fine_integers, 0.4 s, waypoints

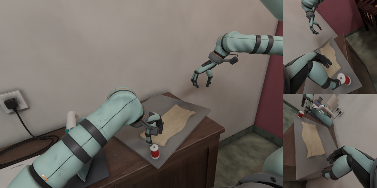R 578 -152 928, 0 0 -100, 54 84 0, 30, tips 12 18 105, 17 61 105, 3 60 105. L 434 173 892, 1 0 -100, -57 82 0, 47, tips 12 -9 104, 18 -69 105, 3 -69 105. Camera 85 315 1240, 85 -29 -44, -39 -91 -14
57758,-15170,92788,-8917,-30114,-43,2972,1242,1810,10476,1740,6053,10541,347,6032,10498,43371,17280,89167,-9419,29925,-57,4719,1235,-927,10411,1752,-6908,10539,327,-6905,10519

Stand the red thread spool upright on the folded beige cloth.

57778,-15180,92766,-8912,-30115,-37,3007,1240,1860,10439,1778,6051,10510,349,5991,10500,42966,18150,89120,-9422,29927,16,4704,1253,-895,10412,1749,-6911,10536,331,-6944,10487
